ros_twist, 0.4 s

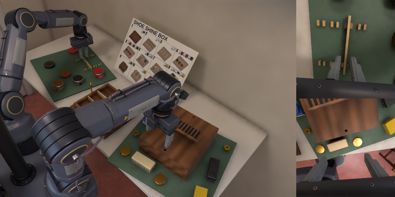R 332 -332 1124, 0 0 -100, -10 -100 0, 80. L 571 394 952, 0 0 -100, -97 24 0, 20. Base. Camera -108 -627 1825, 55 44 -71, 66 -75 5

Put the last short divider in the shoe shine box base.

right_twist: {linear: {x: 0.000, y: 0.000, z: 0.000}, angular: {x: 0.00, y: 0.00, z: 0.00}}
right_gripper: {position: 0.080}
left_twist: {linear: {x: 0.000, y: 0.001, z: -0.014}, angular: {x: 0.00, y: 0.00, z: 0.00}}
left_gripper: {position: 0.020}
cmd_vel: {linear: {x: 0.000, y: 0.000}, angular: {z: 0.000}}
